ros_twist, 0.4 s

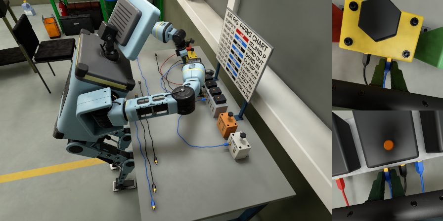R 599 -19 47, 25 -1 -97, -2 -100 0, 14. L 603 301 47, 25 0 -97, -2 -100 0, 14. Base. Camera 191 -851 861, 16 66 -74, 97 -23 0

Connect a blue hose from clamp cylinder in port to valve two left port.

right_twist: {linear: {x: 0.018, y: -0.003, z: 0.003}, angular: {x: 0.00, y: 0.00, z: 0.00}}
right_gripper: {position: 0.000}
left_twist: {linear: {x: 0.022, y: 0.002, z: -0.002}, angular: {x: 0.00, y: 0.00, z: 0.00}}
left_gripper: {position: 0.000}
cmd_vel: {linear: {x: -0.001, y: 0.000}, angular: {z: 0.000}}
